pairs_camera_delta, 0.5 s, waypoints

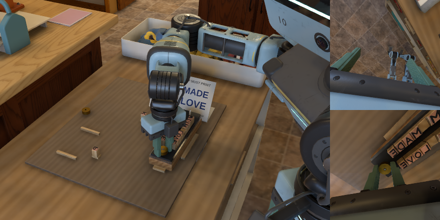R -5 108 989, -2 80 60, 82 -33 47, 27. L 159 192 431, -2 81 59, -23 -58 78, 110. Base. Camera 737, 2 -81 -59

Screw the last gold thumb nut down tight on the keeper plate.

R: position x=+0 y=-3 z=-3 rotation rx=+0.0 ry=+0.4 rz=+0.3 grip=+15 | base forward=-1 left=+0 turn_left=+0.0
